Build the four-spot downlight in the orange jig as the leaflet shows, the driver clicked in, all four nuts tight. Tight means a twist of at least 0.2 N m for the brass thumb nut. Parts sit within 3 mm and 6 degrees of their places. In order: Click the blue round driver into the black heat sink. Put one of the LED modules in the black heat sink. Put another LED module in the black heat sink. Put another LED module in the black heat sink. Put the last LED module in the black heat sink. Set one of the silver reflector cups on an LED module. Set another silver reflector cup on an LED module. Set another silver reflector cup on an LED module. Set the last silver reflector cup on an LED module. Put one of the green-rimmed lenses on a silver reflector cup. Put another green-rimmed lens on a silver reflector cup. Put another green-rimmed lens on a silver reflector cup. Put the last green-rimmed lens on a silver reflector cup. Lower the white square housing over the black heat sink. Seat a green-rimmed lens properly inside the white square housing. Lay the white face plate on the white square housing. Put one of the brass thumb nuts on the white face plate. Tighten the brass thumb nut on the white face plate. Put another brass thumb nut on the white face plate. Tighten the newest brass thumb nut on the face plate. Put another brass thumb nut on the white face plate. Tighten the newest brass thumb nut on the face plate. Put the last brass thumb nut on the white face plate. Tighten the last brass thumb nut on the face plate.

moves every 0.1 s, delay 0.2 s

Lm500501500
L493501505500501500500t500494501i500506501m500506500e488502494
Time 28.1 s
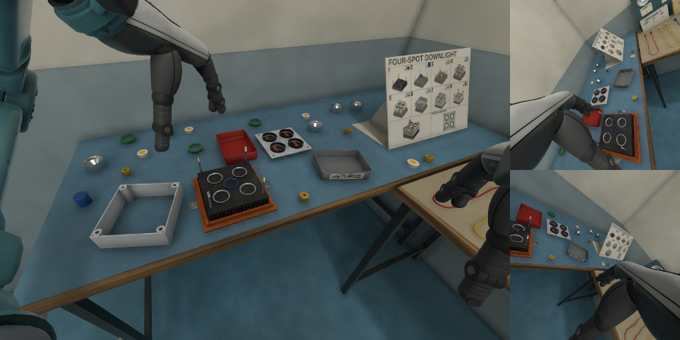C541 R553549280500600500546500589096t515488623i521606624m504606625e610522243 L480537316500600500454500411096t515512623i521394624m504394625e412528319

L481502514500503500500t500489501i500511501m500512500e473509486
L469508521500506500500t500488501i500512501m500512500e458518476
L462517525500508500500t500487500i500512500m500512500e448523464
L458523525500509500500t500488500i500511500m500512500
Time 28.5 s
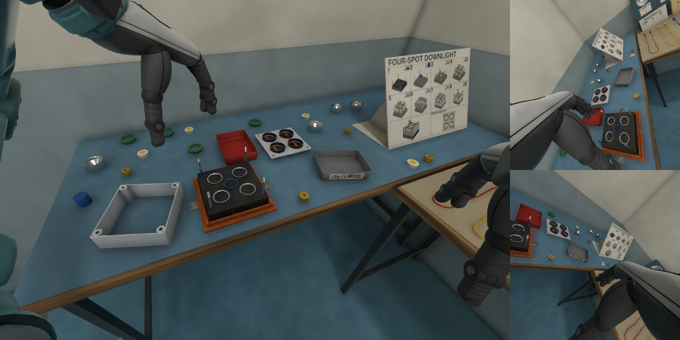C541 R553549280500600500546500589096t515488623i521606624m504606625e610522243 L473538321500600500450500413082t515502624i521405626m504405625e402532314

L457524523500509500500t500489500i500510500m500511500
L456525521501509500500t500488500m500504500
L456527521501509500500t500499500i500501500m500501500
L455528519500509500500t500495500i500505500m500503500
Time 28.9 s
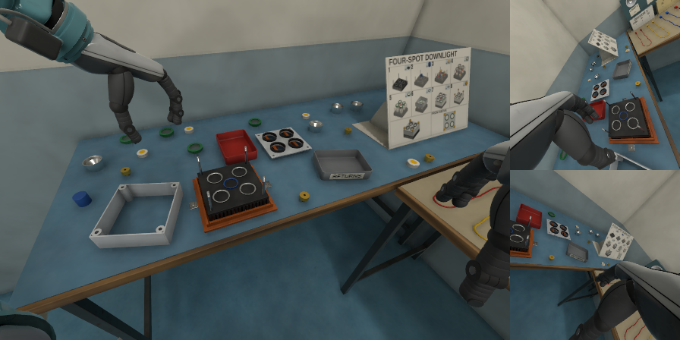C541 R553548279500600500546500589096t515488623i521606624m504606625e610521243 L457547330500600499441500420058t515490624i521417626m504417625e385537298

L455528517500509500500t501482497i500514498m500509499
L455529514501509500500t500495500i500503500m500502500
L454530511501509500500t500506500i500495500
L454531509500510500500t499512501e494504476
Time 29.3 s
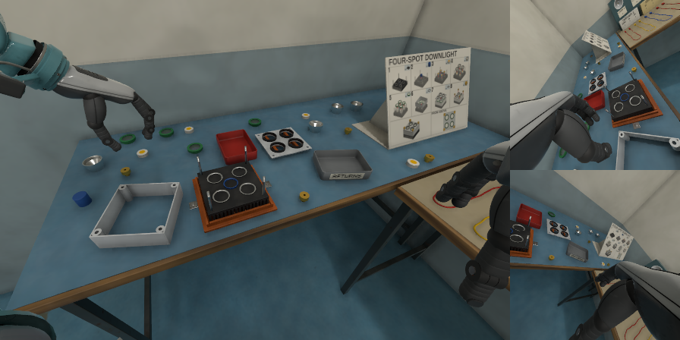C541 R553548279500600500546500589096t515488623i521606624m504606625e610521243 L438559338500600500430500428038t516477624i521426625m504422625e374536276

L454530507500510501500i500496500e496506483
L455531505500509501500m500499500e497507486
L456531503500509501500e498505489
L455532501500509501500
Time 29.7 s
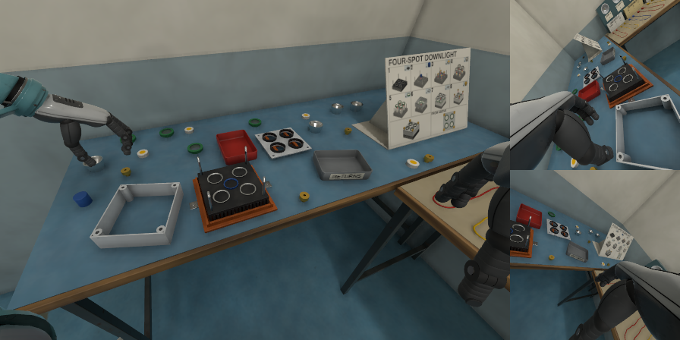C541 R553549280500600500546500589096t515488623i521606624m504606625e610522243 L416574341501600500420500439053t515487624i521419625m504419625e371538264

L453533499500510501500
L454532498500509500500
L459530498501508500500
L468526497501507501500
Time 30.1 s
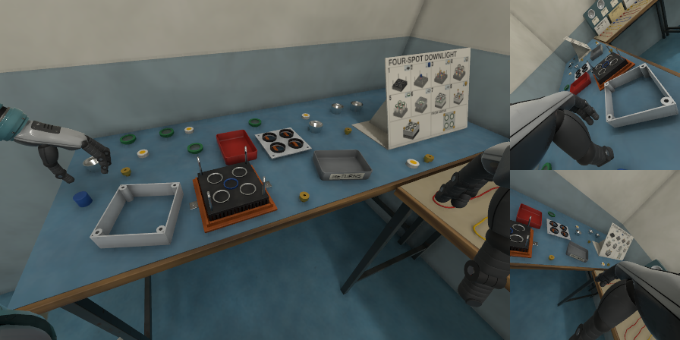C541 R553549280500600500546500589096t515488623i521606624m504606625e610522243 L399586341501600499414500449054t515488624i521419625m504419625e371539262

L478521497500505501500
L489515498
L496509499500501501500
hold
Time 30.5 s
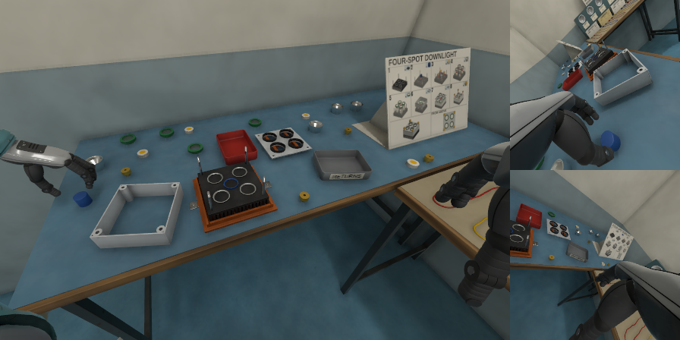C541 R553549280500600500546500589096t515488623i521606624m504606625e610522243 L387596340501600500410501457054t515488624i521419625m504419625e371541263

L500501500
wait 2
L500501500
L501506501
L501512502
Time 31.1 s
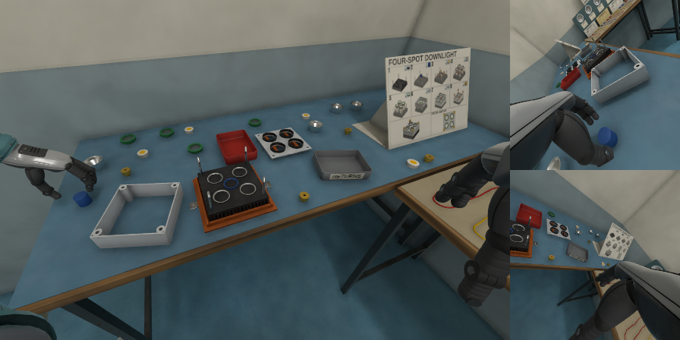C541 R553549280500600500546500589096t515488623i521606624m504606625e610522243 L387597340500600500410500457054t515488624i521419625m504419625e371542263

L501514502
L501514501t500497500i500503500m500503500
L501510501t500491500i500508500m500508500
L501505501t500488500i500512500m500512500
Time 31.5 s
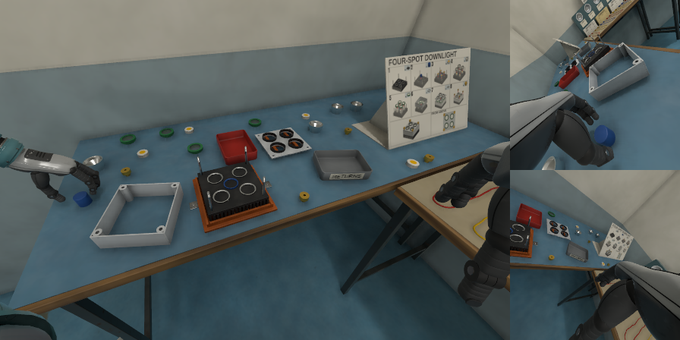C541 R553549280500600500546500589096t515488623i521606624m504606625e610522243 L387602341500600500410500457054t515488624i521419625m504419625e371542265

L501502500t500489500i500512500m500512500
L500501500t500490500m500507500
Lt500497499i500503499m500501499
Lt501491497i500507498m500503498
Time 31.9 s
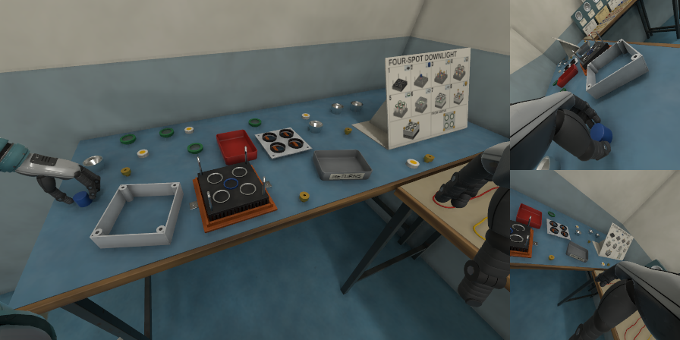C541 R553549280500600500546500589096t515488623i521606624m504606625e610522243 L387604341500600500409500457032t515477624i521430625m504430625e371543265

Lt501485495i499511497m500506498
Lt502484496
Li499511497
L503492500t501484496
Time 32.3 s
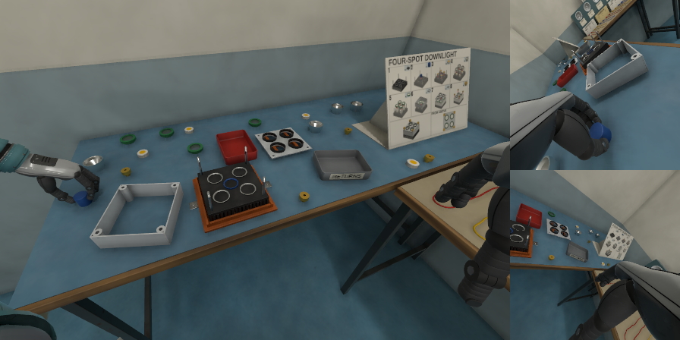C541 R553549280500600500546500589096t515488623i521606624m504606625e610522243 L387605341500600500410500457025t515473623i521433625m504433624e371543265

L507479500
L517469500500501500500m500505498
L531466501500502500500
L541470503e501498504
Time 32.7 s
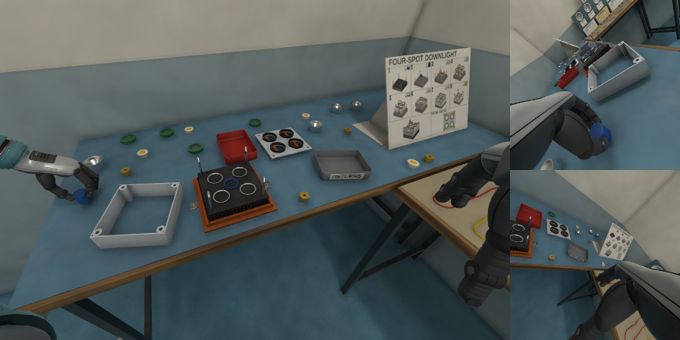C541 R553549280500600500546500589096t515488623i521606624m504606625e610522243 L389601341500600500410500457024t515473624i521434625m504433625e371542264

L546475504499502500500e501500508
L549480505
L551483504500502499500
L552487503500502499500
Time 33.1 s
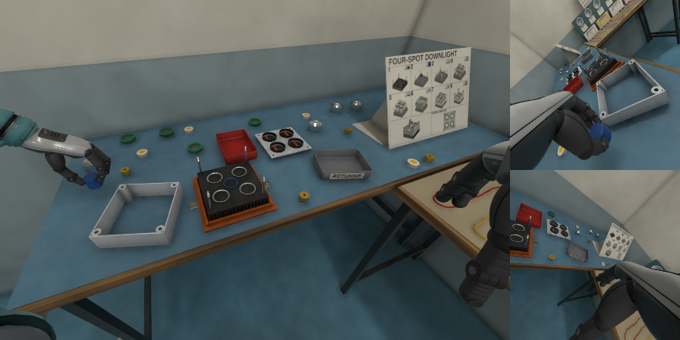C541 R553549279500600500546500589096t515488623i521606624m504606625e610521243 L404588342499600500408499460024t515472624i521434625m504433625e371541265

L553488504500502499500
L553490504500502500500
L553491503501502500500
L553493503500502499500
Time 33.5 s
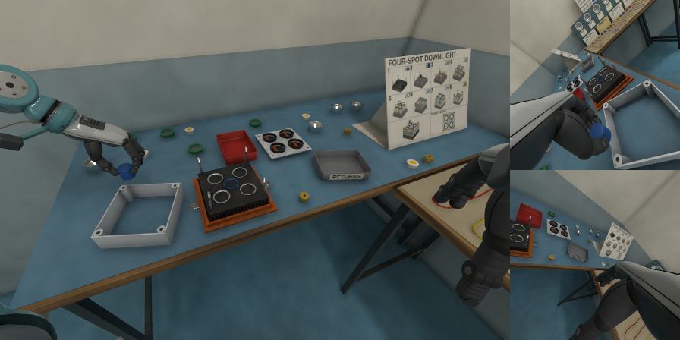C541 R553549280500600500546500589096t515488623i521606624m504606625e610522243 L429582344500600499407499462024t515472624i521434625m503433625e374540277

L553495504500502499500
L553498504500502499500
L553500505500502500500
L552502505501502500500
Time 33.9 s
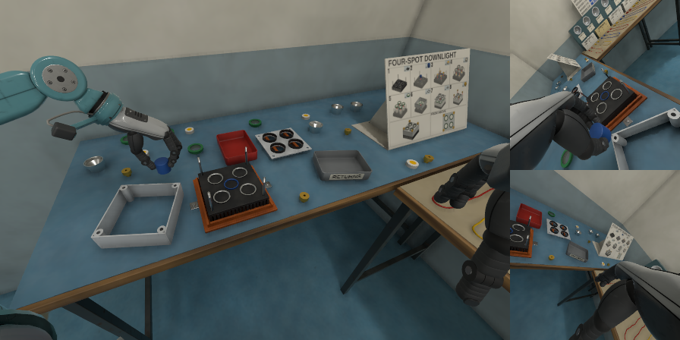C541 R553549280500600500546500589096t515488623i521606624m504606625e610522243 L452579346500600500406500465024t515472624i521434625m503433625e381541291

L552504505501502499500
L549509504500502499500
L543513504
L532517502500501500500
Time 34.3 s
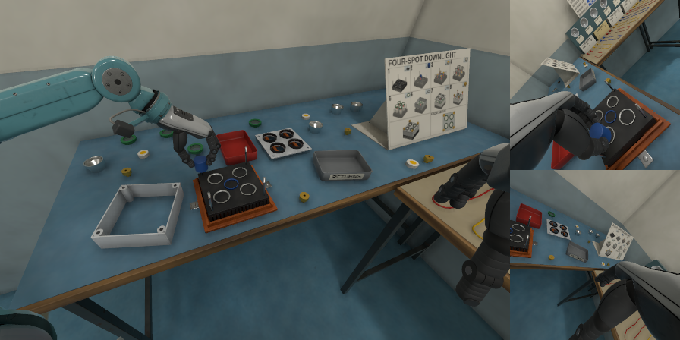C541 R553549280500600500546500589096t515488623i521606624m504606625e610522243 L471580348500600500405500468024t515472624i521434625m503433625e389542303

L519519501
L508516500
L502510500
L500505500
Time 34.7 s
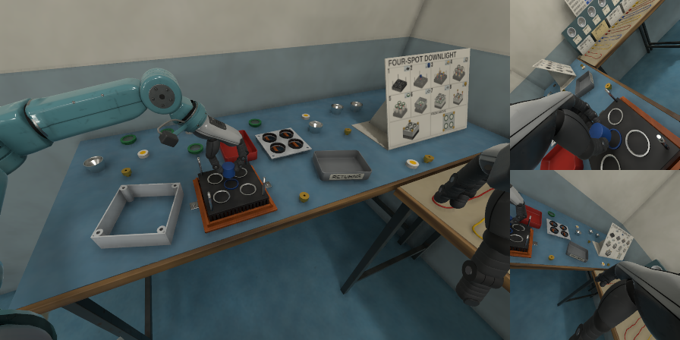C541 R553549280500600500546500589096t515488623i521606624m504606625e610522243 L485588349500600499405499469024t515472624i521434625m503433625e398546312

hold
L500500500
Lt500485496i500511497m501506498
hold
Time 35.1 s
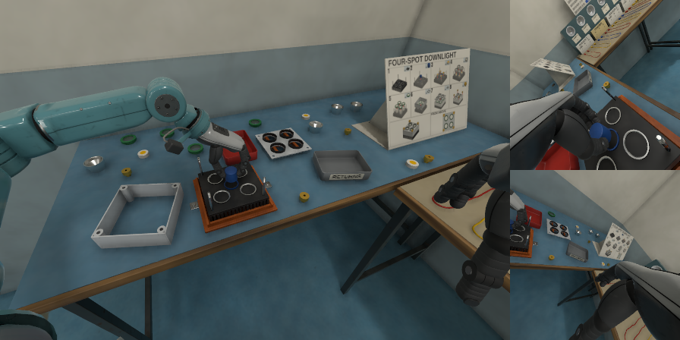C541 R553549280500600500546500589096t515488623i521606624m504606625e610522243 L486590349500600499405500469024t515472624i521434625m503433625e398546312

L500500500
L499503499
L498506498
L498508498
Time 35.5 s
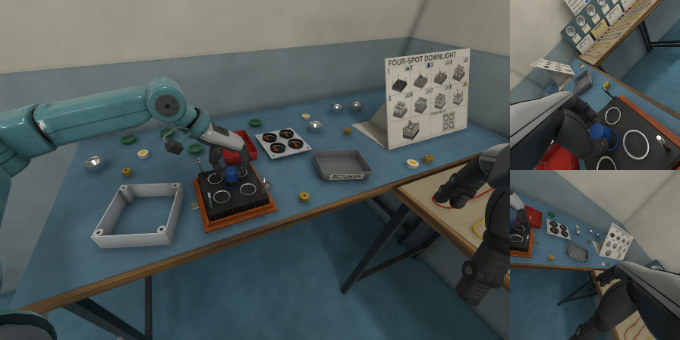C541 R553549280500600500546500589096t515488623i521606624m504606625e610522243 L486590349500600499405500469024t514473624i521434625m504433625e398546312

L499508498
L500507499
L500505500
L500504500
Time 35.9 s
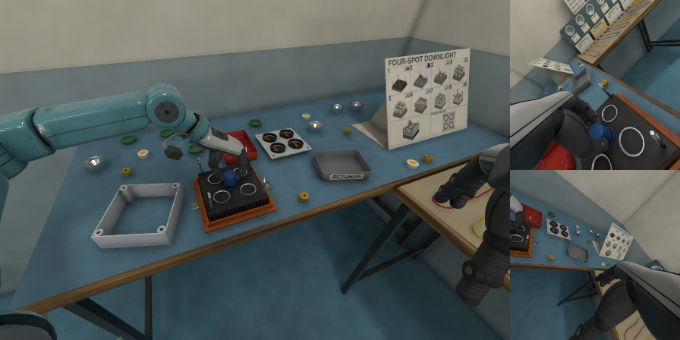C541 R553549280500600500546500589096t515488623i521606624m504606625e610522243 L485593348500600499405500469024t514473624i521434625m504433625e397547311

L500503499
L500503499
L500504499
L499504499t503485496
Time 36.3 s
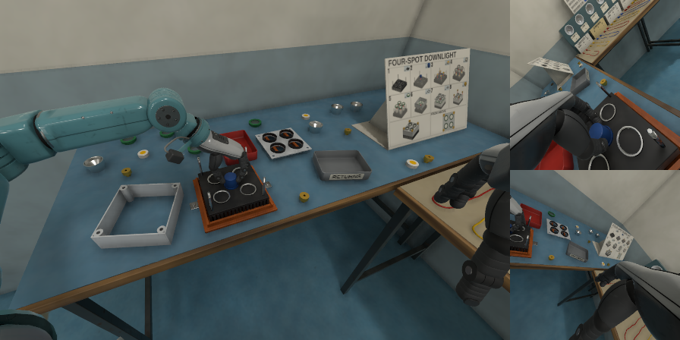C541 R553549280500600500546500589096t515488623i521606624m504606625e610522243 L485594348500600500405500469024t514473624i521434625m504433625e397548311

L499504499500501500500
hold
hold
L499502499
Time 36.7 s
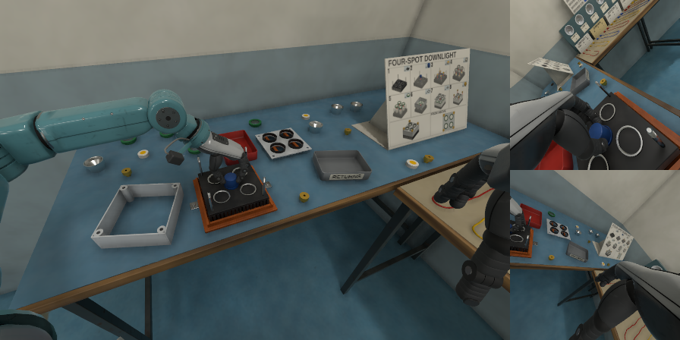C541 R553549280500600500546500589096t515488623i521606624m504606625e610522243 L485595348500600500405501469024t514473624i521434625m504433625e397548311

L499501499
L499500499
L499499498
hold
hold
L499498499
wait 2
Lt503489497i499508498m500506498
Lt501496499i500503499m500502499
Lt500501500i500499500m500499500
L500498500t500501500i500499500m500499500
L500497500t500502500i500499500m500498500e500496501
Lt500503500i500498500m500498500
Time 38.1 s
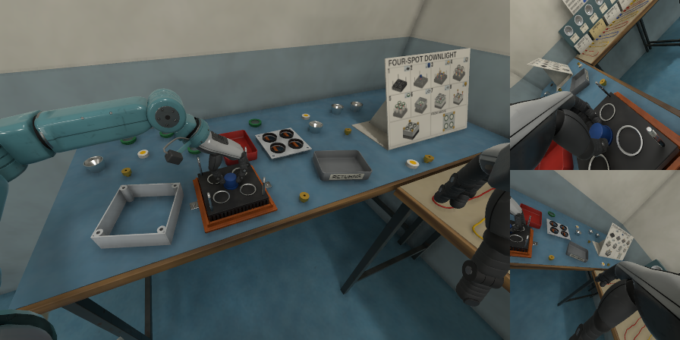C541 R553549280500600500546500589096t515488623i521606624m504606625e610522243 L485595348500600500405500470026t514473624i522433625m504432625e397548311

Lt500506500i500494500m500494500
L500498500t501507500i500493500m500494500
L500498500
L500495500
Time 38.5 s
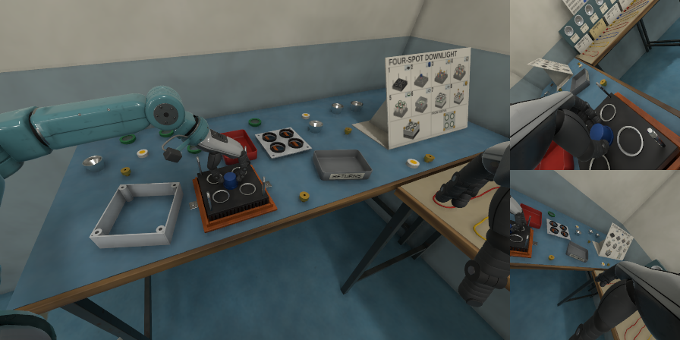C541 R553549279500600500546500589096t515488623i521606624m504606625e610522243 L485593348500600500405500470032t514477624i522430625m504428625e397546311

L499483500500499500500t500502500
L496469502500497500500t500503500i499498500m500498500
L487463507500494500500t500506500i499494500m500495500
L476464514500492500500
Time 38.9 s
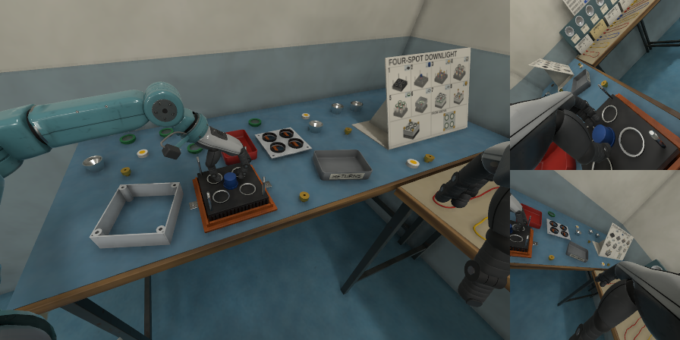C541 R553549280500600500546500589096t515488623i521606624m504606625e610522243 L485588348500600500405500469043t515482624i522424625m504424625e397544310

L466473519500491500500
L459484523500490500500
L455495526500490500500
L454502527500491500500
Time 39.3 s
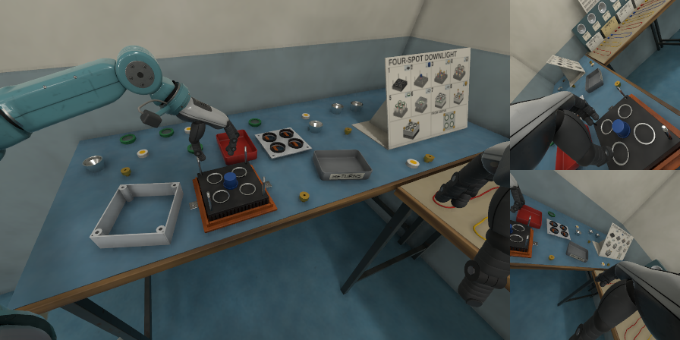C541 R553549280500600500546500589096t515488623i521606624m504606625e610522243 L473575354501600500409501458053t515487624i521419625m504419625e391542306

L455506527500491501500
L455510527500491501500
L457512526500490501500
L458514526500490500500
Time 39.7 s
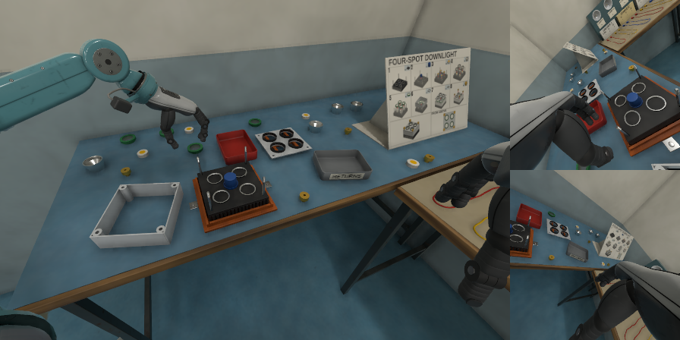C541 R553549280500600500546500589096t515488623i521606624m504606625e610522243 L457575364501600500415501447053t515487624i521419625m504419625e388542301

L458515526500491500500
L457517526500491500500
L458517526501490501500
L459518525501490501500
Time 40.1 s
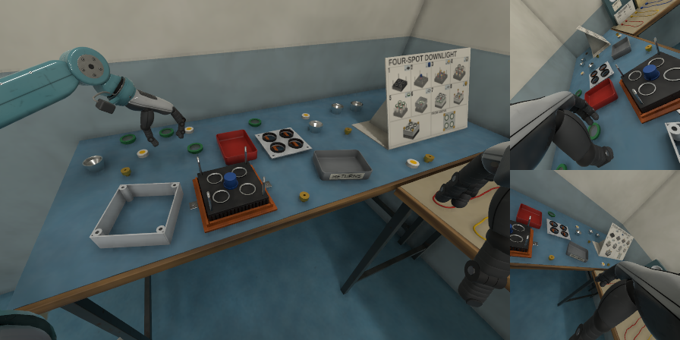C541 R553549280500600500546500589096t515488623i521606624m504606625e610522243 L438581375501600499423500436053t515487624i521419625m504419625e386542299

L458520524501490501500
L458522524500491500500
L462522521500491500500e507502508
L468521517501492501500
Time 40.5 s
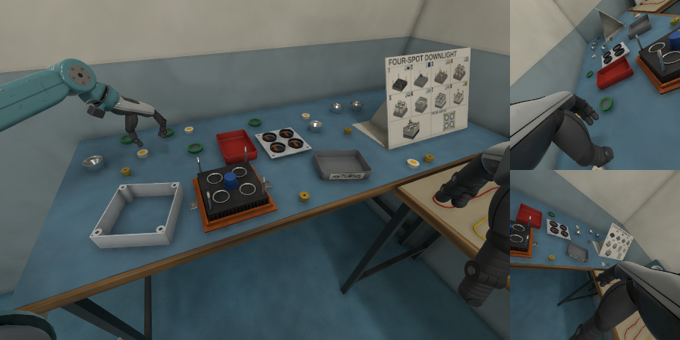C541 R553549280500600500546500589096t515488623i521606624m504606625e610522243 L420589385500600500433500426053t515487624i521419625m504419625e386544300

L477518512501494501500
L486517508500496501500
L493512505
L498508501
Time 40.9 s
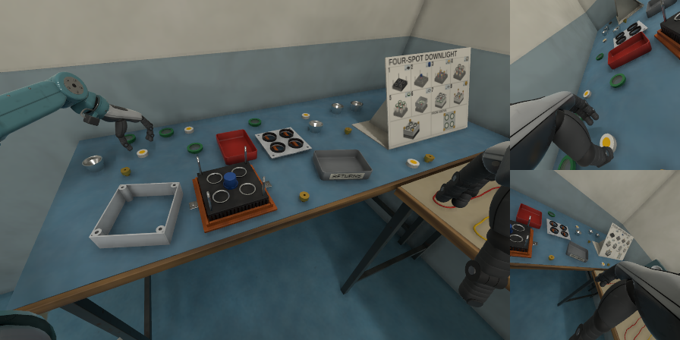C541 R553548279500600500546500589096t515488623i521606624m504606625e610521243 L407597393500600500441500419053t515487624i521419625m504419625e390545304

hold
hold
hold
L501504499
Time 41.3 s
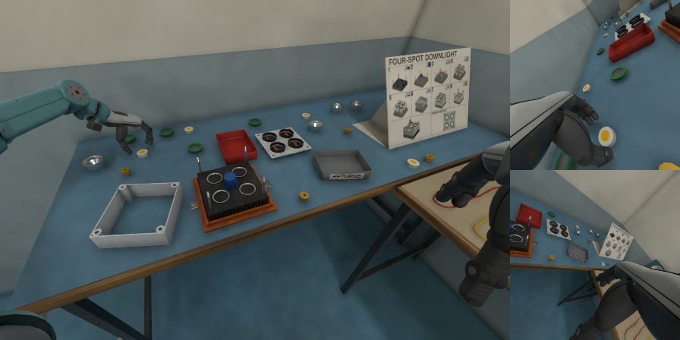C541 R553548279500600500546500589096t515488623i521606624m504606625e610521243 L405601394500600500443500418053t515487624i521419625m504419625e391546305

L502509498
L501512499
L501511500t500496500i500503500m500503500
L501508500t500491500i500508500m500508500
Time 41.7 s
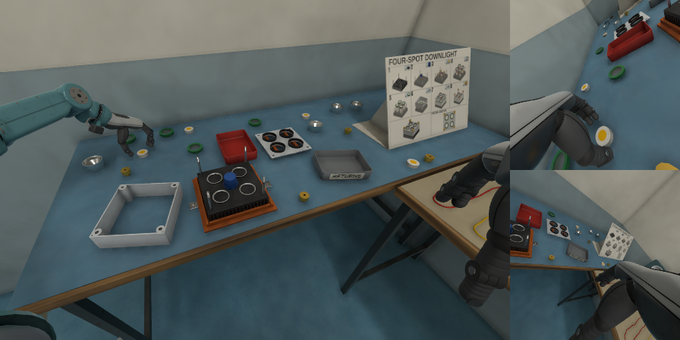C541 R553548279500600500546500589096t515488623i521606624m504606625e610521243 L405603393500600500443500418053t515487624i521419625m504419625e390546304

L500505500t500487500i500512500m500512500
L500503500t500489500i500512500m500512500
Lt501500500i500501500m501500500
Lt501497499i500503499m501501499
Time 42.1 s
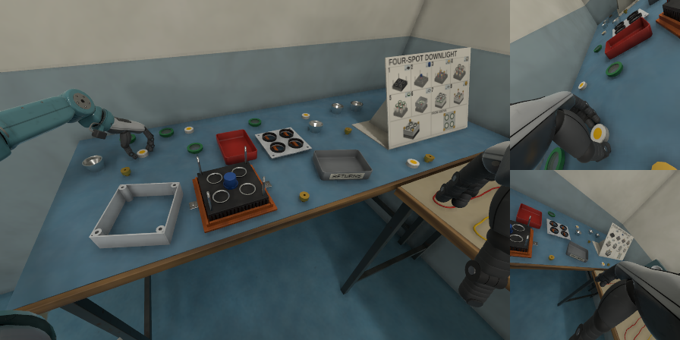C541 R553548279500600500546500589096t515488623i521606624m504606625e610521243 L405607393500600500443500418034t515478624i521428625m504429625e391547305

Lt501492499i500504499m500502499
Lt500490498i500507498m500505499
hold
Lt500491498i500506499m500504499
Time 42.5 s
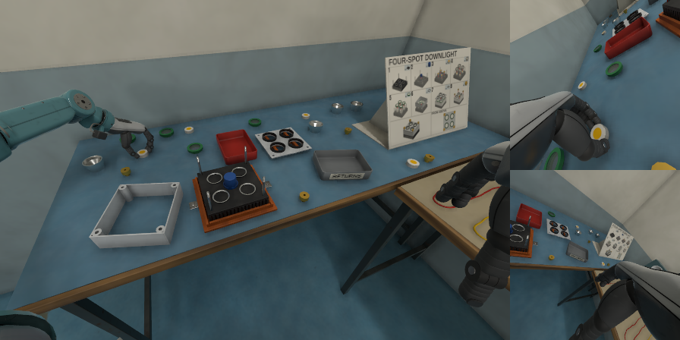C541 R553548279500600500546500589096t515488623i521606624m504606625e610521243 L406607393500600500443500418028t516474624i521432625m504430625e391548305

L501492500m500504499
L502477499500501499500
L508463496500502499500m500505499
L515457492500503500500
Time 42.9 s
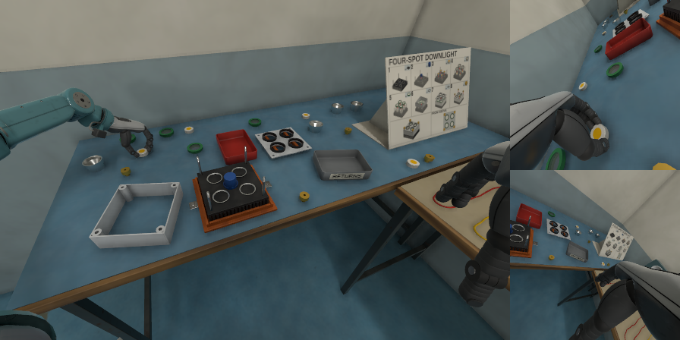C541 R553548279500600500546500589096t515488623i521606624m504606625e610521243 L406604393500600500443500418026t515474624i521433625m504431625e391547304

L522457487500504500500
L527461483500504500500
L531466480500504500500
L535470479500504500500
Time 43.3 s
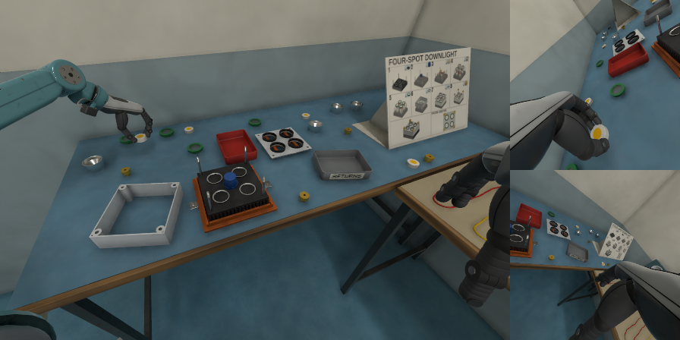C541 R553548279500600500546500589096t515488623i521606624m504606625e610521243 L413587389500600501439501421026t515474624i521433625m504431625e388543301

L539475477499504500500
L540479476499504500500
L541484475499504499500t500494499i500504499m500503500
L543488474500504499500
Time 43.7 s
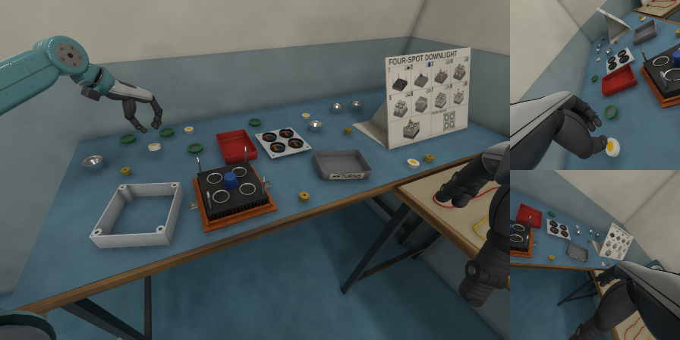C541 R553548279500600500546500589096t515488623i521606624m504606625e610521243 L428575380500600500435500424015t516467622i521437624m504435624e385541298

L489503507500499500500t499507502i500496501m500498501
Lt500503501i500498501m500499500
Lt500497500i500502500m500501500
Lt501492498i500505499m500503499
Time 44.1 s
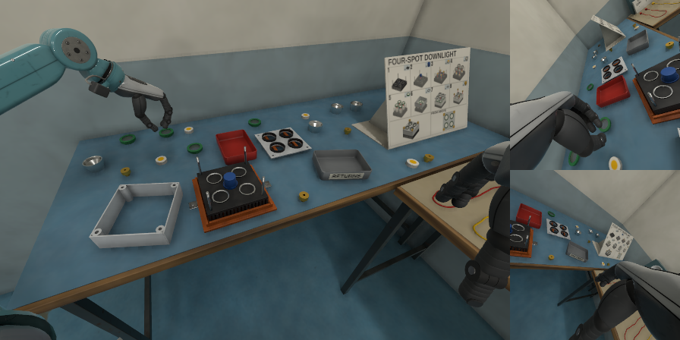C541 R553548279500600500546500589096t515488623i521606624m504606625e610521243 L432573377499600501434500425015t515467623i521438624m504436625e385541298

hold
L498502501t499512502i500491502m500494501
L493508505500502500500t499519503i500484502m500488501
L488517508500504500500t499523502i500481501m500483501
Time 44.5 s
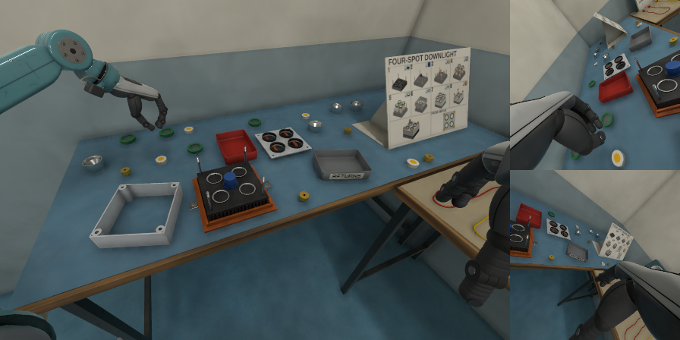C541 R553548279500600500546500589096t515488623i521606624m504606625e610521243 L432573378500600500434500425006t516461621i521441623m504438624e385541298

L485532511500506500500t500516500i500486500m500487500
L484542512500507500500t500510500
L486544510500506500500
L490540507500505501500
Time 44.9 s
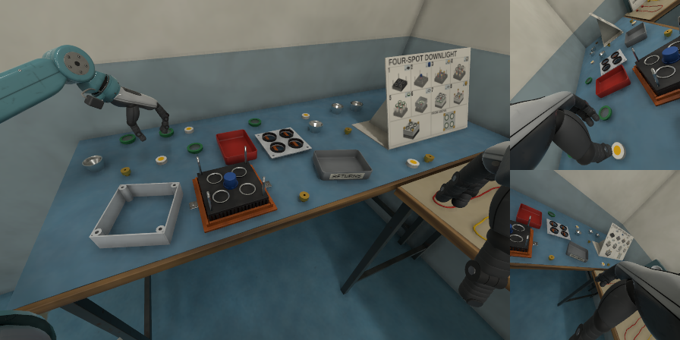C541 R553548279500600500546500589096t515488623i521606624m504606625e610521243 L426585382500600500428500431051t515486624i521420625m504420625e386543299

L494532504500504501500
L496523502500503500500
L499514501
L500507500
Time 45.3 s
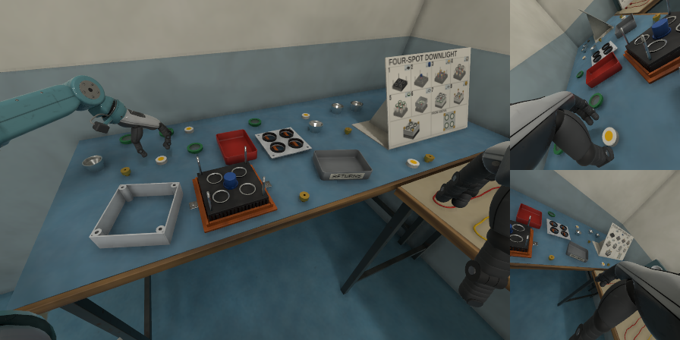C541 R553548279500600500546500589096t515488623i521606624m504606625e610521243 L423598384499600500424499435054t515488624i521419625m504419625e387545301

hold
hold
L502505500
L505510500
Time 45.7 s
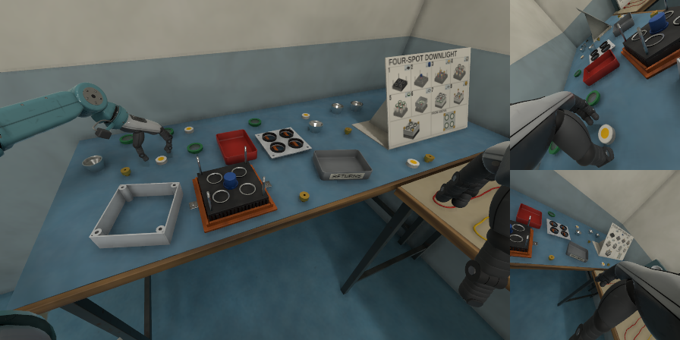C541 R553548279500600500546500589096t515488623i521606624m504606625e610521243 L423601384500600500424500435054t515488624i521419625m504419625e388546301

L504512499
L501511499t500496500i500503500m500502500
L500508499t500490500i500508500m500508500
L500505501t500487500i500512500m500512500
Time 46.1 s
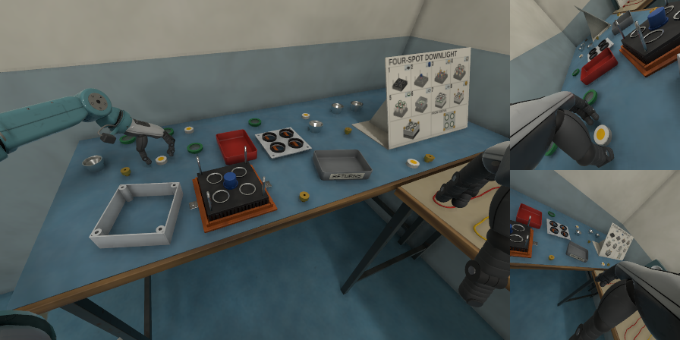C541 R553548279500600500546500589096t515488623i521606624m504606625e610521243 L424605384500600500424500435054t515488624i521419625m504419625e388547302

Lt500489500i500512500m500512500
Lt500499500i500501500m501500500
L500501500t501495499i500503499m500501500
Lt501490498i500506498m500502499
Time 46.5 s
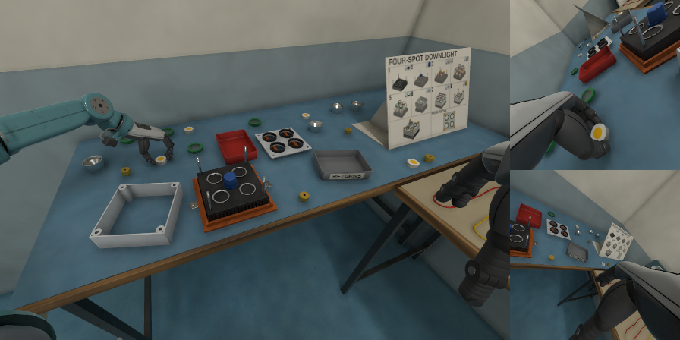C541 R553548279500600500546500589096t515488623i521606624m504606625e610521243 L424607384500600500424500435030t515476624i521431625m504431625e388548302

Lt501488497i500508498m500505499
hold
Li500507499
L501491499t500491498m500504499
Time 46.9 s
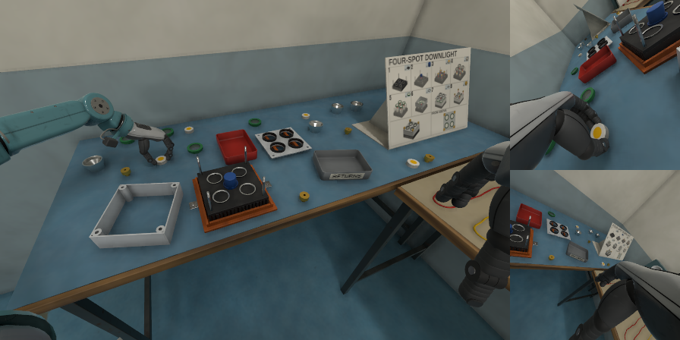C541 R553548279500600500546500589096t515488623i521606624m504606625e610521243 L424607384500600500424500435027t516473624i521432625m504431625e389548302

L503475497500502500500
L510461493501503500500
L521455486500504500500
L530457481500505500500
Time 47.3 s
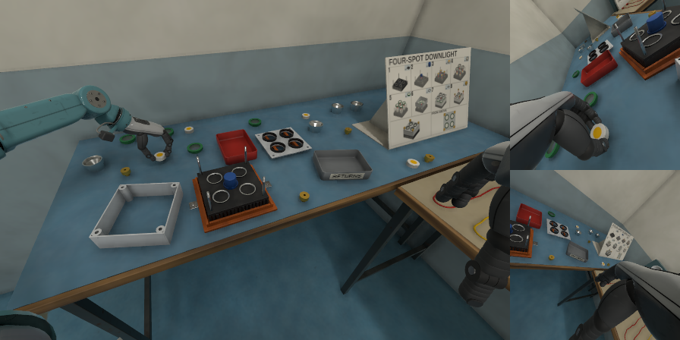C541 R553548279500600500546500589096t515488623i521606624m504606625e610521243 L425600383500600500423500437026t515474624i522433625m504431625e388547301

L536461478500505500500
L540467476499506500500
L543472474499506500500
L545478472500505499500e503496505
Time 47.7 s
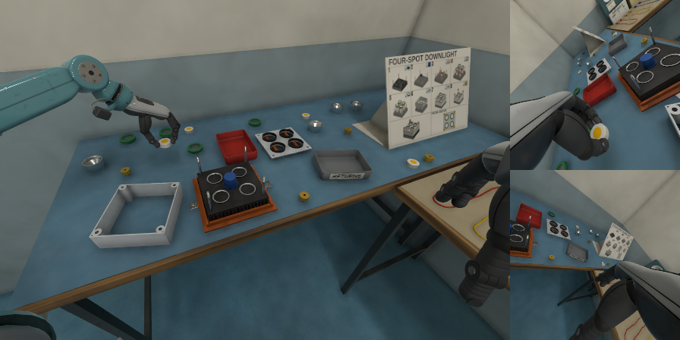C541 R553548279500600500546500589096t515488623i521606624m504606625e610521243 L438583375499600501418500442026t515474624i522433625m504431625e386543299

L546483470500505499500e504496505
L546492470499506499500e506496508
L545504472499506500500e509501510
L540518475500505500500e508504509
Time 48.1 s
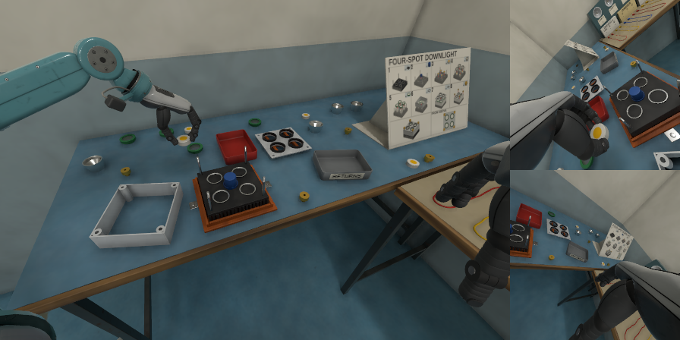C541 R553548279500600500546500589096t515488623i521606624m504606625e610521243 L457574363500600501414500449026t515474624i522433625m504431625e387542301

L530532480500505500500
L518536487500504499500
L508532494499503499500
L502523499
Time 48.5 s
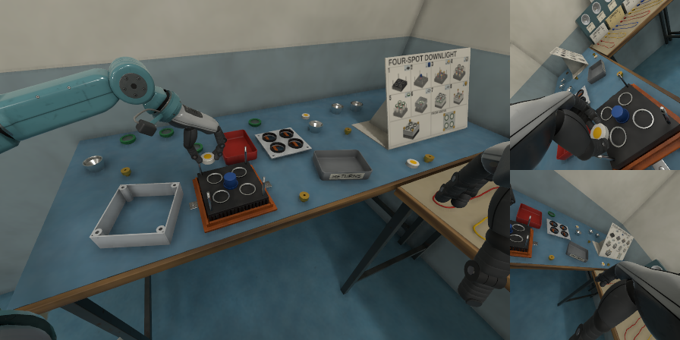C541 R553549280500600500546500589096t515488623i521606624m504606625e610522243 L473585353499600501410500456026t515474624i522433625m504431625e391544305

L500513501500501500500
L500506500t502491498i499506498
L500502500
hold
